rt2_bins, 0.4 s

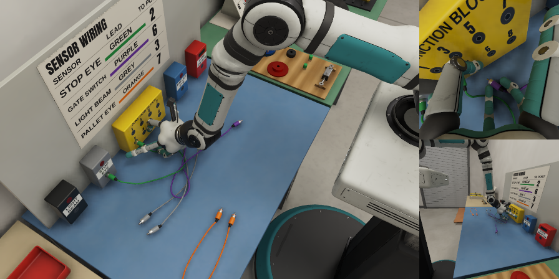R 694 137 35, 75 -6 -66, -66 -4 -75, 47, tips 0 -31 147, 112 -36 130, 18 25 147, -19 25 146, -113 -37 129. Base. Camera 207 618 958, 30 -49 -82, -86 -51 -1

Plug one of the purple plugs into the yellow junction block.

0 129 123 129 126 120 130 178 128 128 128 128 128 128 128 128 128 128 129 128 128 128 128 128 128 128
